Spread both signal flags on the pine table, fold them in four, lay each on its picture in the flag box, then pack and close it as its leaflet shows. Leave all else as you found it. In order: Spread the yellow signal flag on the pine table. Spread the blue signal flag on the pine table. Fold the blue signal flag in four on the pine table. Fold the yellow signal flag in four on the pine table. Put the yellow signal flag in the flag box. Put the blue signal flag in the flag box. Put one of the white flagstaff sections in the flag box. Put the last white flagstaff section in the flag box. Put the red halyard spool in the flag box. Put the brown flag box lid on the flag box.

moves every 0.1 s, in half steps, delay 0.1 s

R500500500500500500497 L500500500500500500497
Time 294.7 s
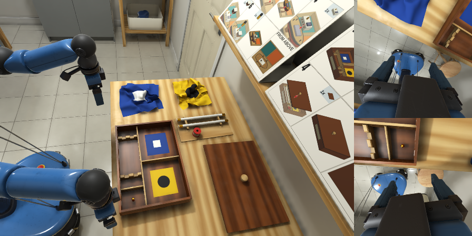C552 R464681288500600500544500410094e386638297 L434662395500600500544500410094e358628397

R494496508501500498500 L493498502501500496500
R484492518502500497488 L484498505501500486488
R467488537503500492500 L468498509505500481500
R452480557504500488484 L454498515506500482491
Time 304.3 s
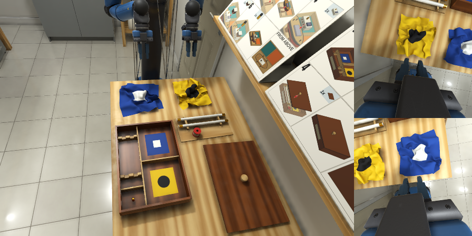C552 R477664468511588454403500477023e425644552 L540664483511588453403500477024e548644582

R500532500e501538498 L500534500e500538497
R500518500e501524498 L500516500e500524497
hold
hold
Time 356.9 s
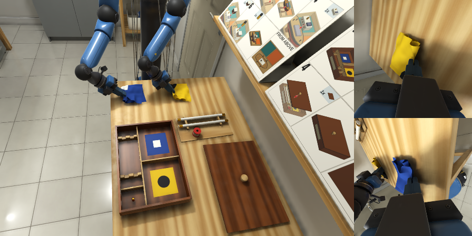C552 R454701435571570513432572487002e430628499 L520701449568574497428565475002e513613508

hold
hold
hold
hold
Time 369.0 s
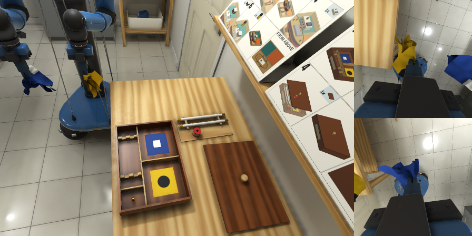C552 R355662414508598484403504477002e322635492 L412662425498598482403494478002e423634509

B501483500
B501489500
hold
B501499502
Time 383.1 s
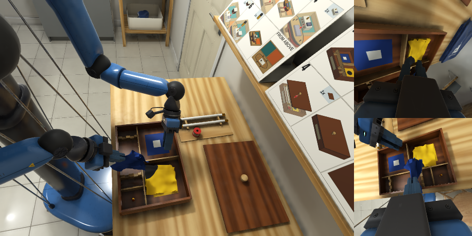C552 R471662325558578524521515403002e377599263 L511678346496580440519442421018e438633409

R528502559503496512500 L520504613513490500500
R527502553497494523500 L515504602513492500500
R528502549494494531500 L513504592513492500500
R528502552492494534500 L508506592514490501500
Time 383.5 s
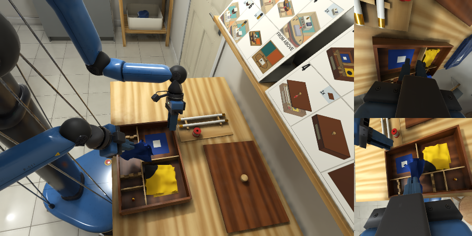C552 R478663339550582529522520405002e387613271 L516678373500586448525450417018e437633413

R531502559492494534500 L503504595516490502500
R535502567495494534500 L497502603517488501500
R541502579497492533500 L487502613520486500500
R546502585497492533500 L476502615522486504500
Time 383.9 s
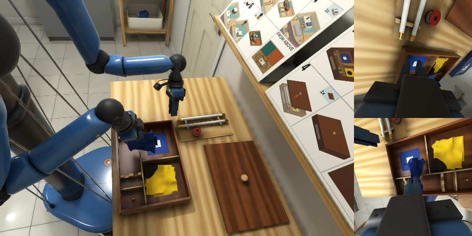C552 R485663351527593526521521405002e408629289 L517679394504591458533459415018e435634416

R547502586499494532500 L465500609522484504500
R542510577502494527500 L455500599522484504500
R531524561504494521500 L441502584524484505500
R520540540507496518500 L428502571524484505500
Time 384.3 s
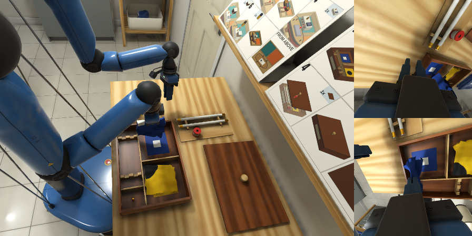C552 R495665370503596526521525406002e433635309 L509679419505596473544474414018e429635418

R509554514512498511500 L412504559524484505500
R504558495515500506500 L402508546522484507500
R502554481518502503500 L398514535521486509500
R505546471520502503500 L411516525518488506500
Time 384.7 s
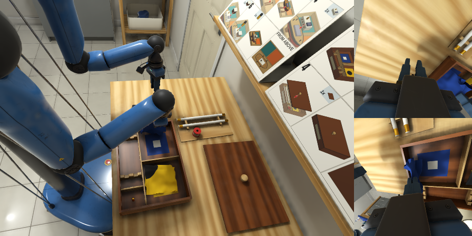C552 R498676375492594533520534408002e437635311 L491680432503599490555490417018e414635415

R507544460522500504500 L438512516512492504500
R510542457522500504500 L467508507508494503500
R511540456522500504500 L488504503
R510538457519500505500
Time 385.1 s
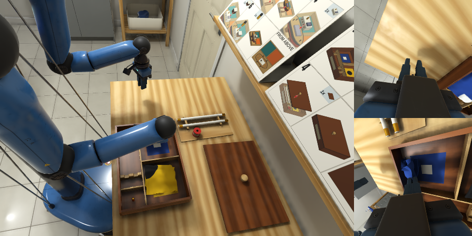C552 R500685367490587549518550415002e432635308 L477683436501600500561500421018e402634410

R509538459513500502500
R508536463509500502510
R506530469506500502504
R503520477503500500510
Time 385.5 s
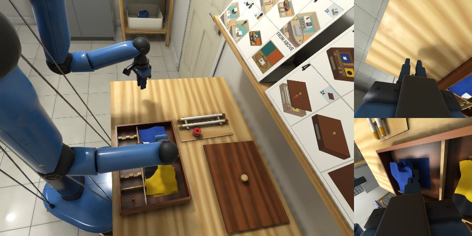C552 R502694358487580559517560422002e431635309 L477683436500600500561500421018e402634410

R502508487
R502500491500500500511
R502492491
R503484490
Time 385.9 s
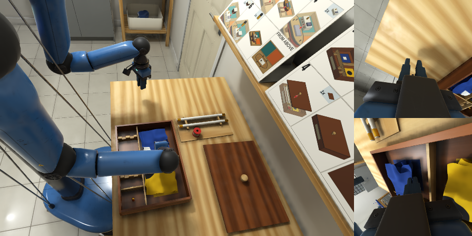C552 R503696354487579560517561423004e432635309 L477683436500600500561500421018e402634410

R502478487
R502478487
R502484487
R502488491
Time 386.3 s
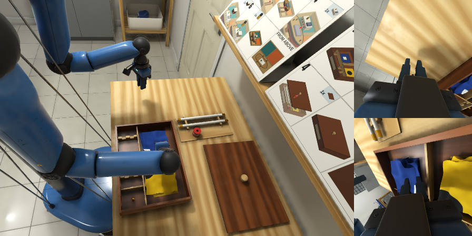C552 R503692352487579560517561423018e431635309 L477683436500600500561500421018e402634410

hold
hold
R500500500
hold
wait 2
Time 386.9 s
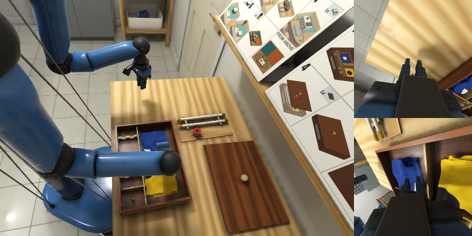C552 R503691350487579560517561423018e432635309 L477683436500600500561500421018e402634410

hold
hold
hold
hold
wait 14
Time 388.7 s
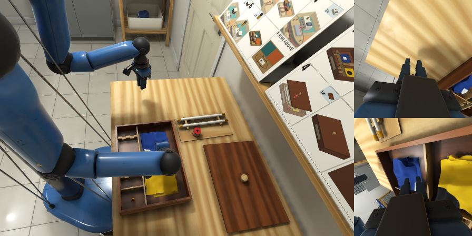C552 R503691350487579560517561423018e432635309 L477683436500600500561500421018e402634410

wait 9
R498498506493500500503
R496496515482500497511
R493496525469500494500
R492494534459500491510
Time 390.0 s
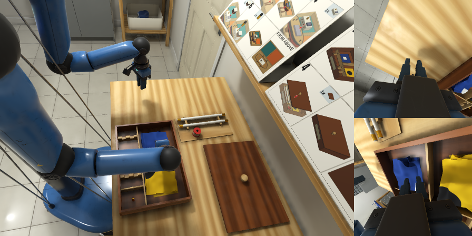C552 R503691352488583555518556419026e431635309 L477683436500600500561500421018e402634410

R493492540456500489500
R493496540454500491503
R491508541457500490500
R493518540462500491500
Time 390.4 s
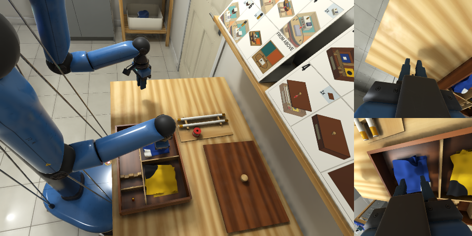C552 R501690360494597524520525405039e433635309 L477683436500600500561500421018e402634410

R494528531470500493500
R496532522481500495500
R497532510491500498500
R498530503497500500500
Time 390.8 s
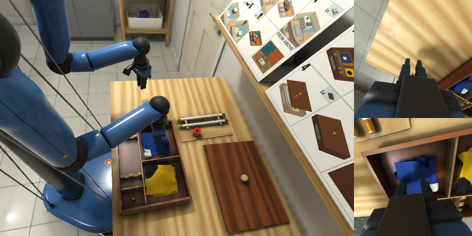C552 R500695367500600501521501402039e439635314 L477683436500600500561500421018e402634410

R498524499
R500514500
R500506500
hold
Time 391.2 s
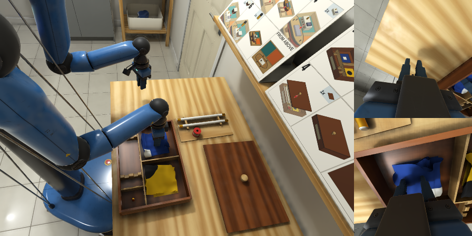C552 R500701367500600500521500402039e440635315 L477683436500600500561500421018e402634410

hold
hold
hold
hold
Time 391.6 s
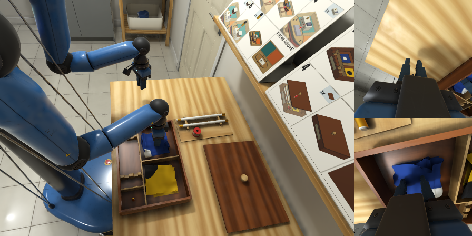C552 R500701368500600500521500402039e440635315 L477683436500600500561500421018e402634410

hold
hold
hold
hold
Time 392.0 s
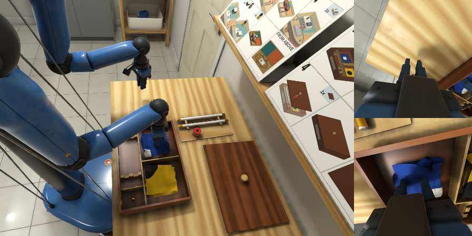C552 R500701368500600500521500402039e440635315 L477683436500600500561500421018e402634410

hold
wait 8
R500488500
R500472500
R502454497
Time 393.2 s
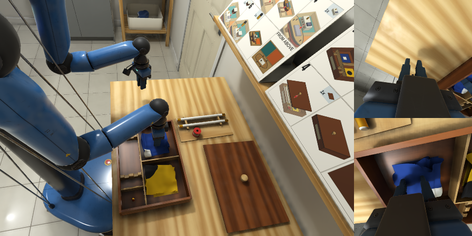C552 R500700368500600500521500402039e440635315 L477683436500600500561500421018e402634410

R510442493501500498500
R530446480502500497500
R553456467504500495500
R573468457508500493500
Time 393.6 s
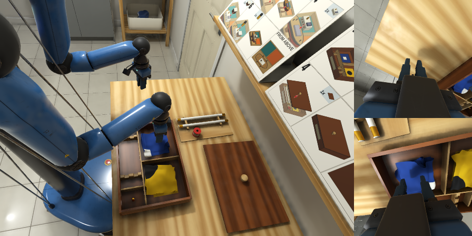C552 R502690366501600501521501402039e440635314 L477683436500600500561500421018e402634410

R588480454510502490500
R600488468511502486500
R600492493512500484500
R591496529512500484500
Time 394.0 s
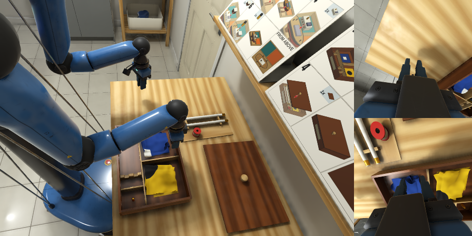C552 R521684357509599509520507402039e446634315 L477683436500600500561500421018e402634410

R577498561512502484500
R556500588512502484500
R540502603511502486495
R522506610510500490500
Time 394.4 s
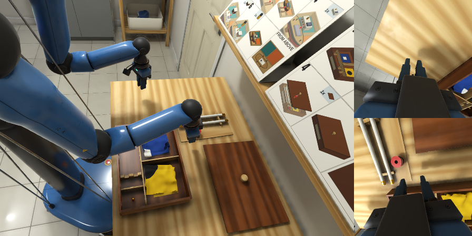C552 R539683368520596517521513403039e456632321 L477683436500600500561500421018e402634410

R511508611509500492491
R506508608507500490500
R505508599507500490500
R500506576506500495500
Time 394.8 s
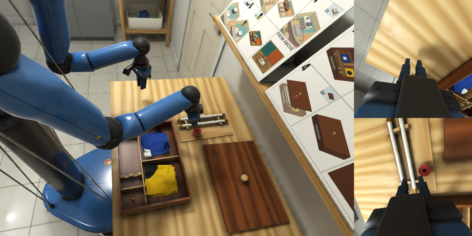C552 R543685391527594523521517404030e462628330 L477683436500600500561500421018e402634410

R500504550505500496500
R498502526
hold
R499500502500500500500
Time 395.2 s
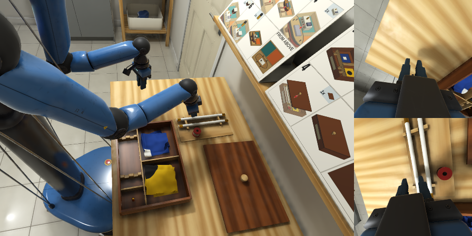C552 R543686403529592526522520404030e465625336 L477683436500600500561500421018e402634410

hold
hold
hold
hold
R506504502
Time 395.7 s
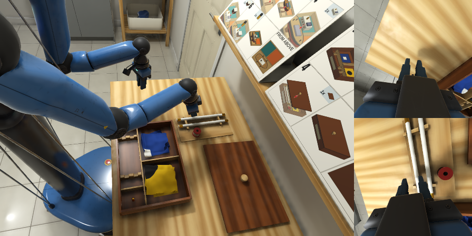C552 R543686403529592526522520404030e465625336 L477683436500600500561500421018e402634410

R515510504
R526516505
R536522509
R542528511
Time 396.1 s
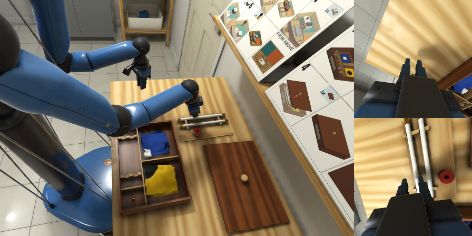C552 R546688404529592526522520404030e468623338 L477683436500600500561500421018e402634410

R543530513
R536528509
R526526505
R513526502
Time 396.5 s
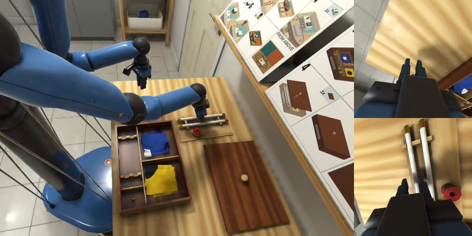C552 R555695406529592526522520404030e478615344 L477683436500600500561500421018e402634410

R504524501
R500518500
R500510500
R500506500
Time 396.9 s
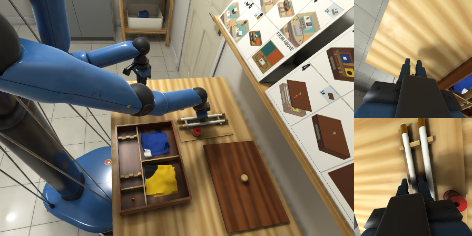C552 R557700407529592526522520404030e483610348 L477683436500600500561500421018e402634410

hold
hold
R500504500500500500470
hold
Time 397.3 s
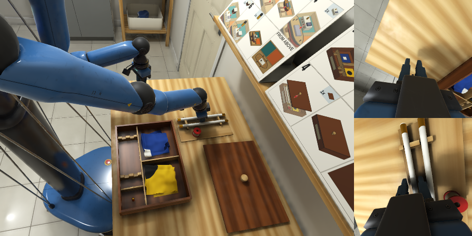C552 R557700407530592526522520404030e484609348 L476683436500600500561500421018e402634410

hold
hold
hold
hold
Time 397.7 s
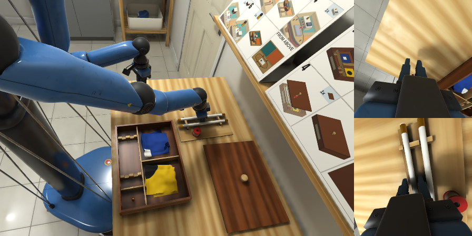C552 R557700407530592526522519404020e484609348 L477683436500600500561500421018e402634410

R498502499
hold
hold
hold
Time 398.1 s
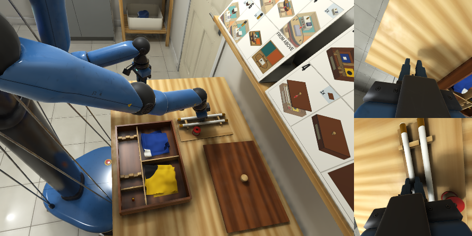C552 R557701407530592526522520404013e484609348 L477683436500600500561500421018e402634410

R498492499
R498478499
R497456498500498500500
R490444493500494500500
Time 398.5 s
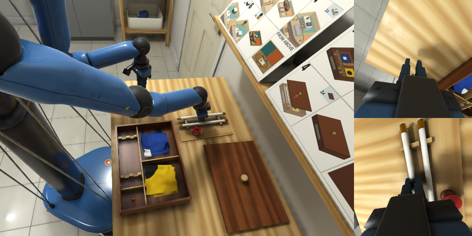C552 R557697407529592526522520404013e482611347 L477683436500600500561500421018e402634410

R473450479498488499500
R453460467498480496500
R433472452496470495500
R422482444495464494500
